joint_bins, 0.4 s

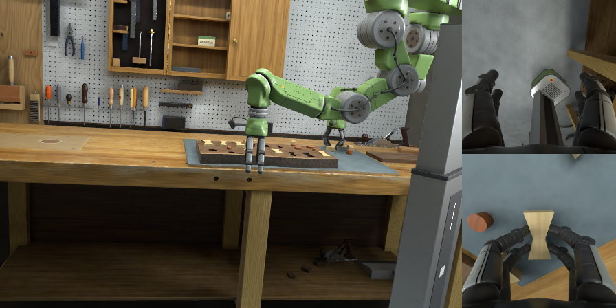R joints 29 20 45 19 30 -100 -11, 537 -455 905, 0 -1 -100, 98 22 0, 26, tips 18 -20 147, 18 21 147, -18 23 147, -18 -22 147. L joints 51 -29 72 63 51 -136 131, 310 479 983, -1 0 -100, 65 -76 0, 126, tips 18 74 147, 18 -74 147, -18 -74 147, -18 74 147. Torso joints 840. Base. Camera -543 1576 1315, 64 -74 -22, -74 -67 8

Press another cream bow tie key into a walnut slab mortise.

128 119 147 134 138 105 138 18 128 131 127 128 124 127 128 125 127 128 132 127 128 128 129 128 129 127 128 255 128 128 128 128 128 128 128 128 128 128 128 128 127 128 128 128
